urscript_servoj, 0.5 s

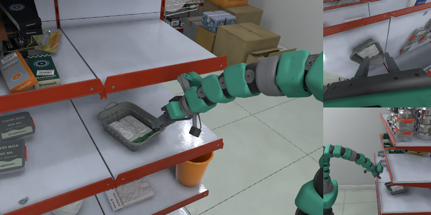R joints 1 4 21 29 -25 9 -4, 582 9 184, 52 35 -78, -16 94 31, 44. Torso joints 214. Camera -33 424 764, 68 -46 -57, -50 -86 9
servoj([0.0093, 0.0640, 0.3668, 0.5002, -0.4352, 0.1492, -0.0742])
rq_move(153)
set_torso([0.214])

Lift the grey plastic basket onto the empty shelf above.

servoj([-0.0083, 0.1250, 0.6223, 0.4335, -0.4477, 0.1426, -0.5859])
